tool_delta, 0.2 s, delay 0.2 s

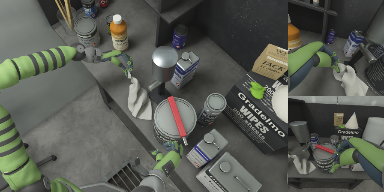R 60 890 171, -14 87 47, 90 -9 43, 35, tips 15 16 147, 24 66 144, 6 66 143. L -71 1051 555, 56 71 -44, -62 0 -79, 4, tips 12 -33 146, 24 -44 145, 6 -60 143. Camera 1182, 0 92 39, 100 0 0

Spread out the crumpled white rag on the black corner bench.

R554487547492524510501t500500500i500499500m500500500 L545509421538500461496t503493499i498507497m500501500
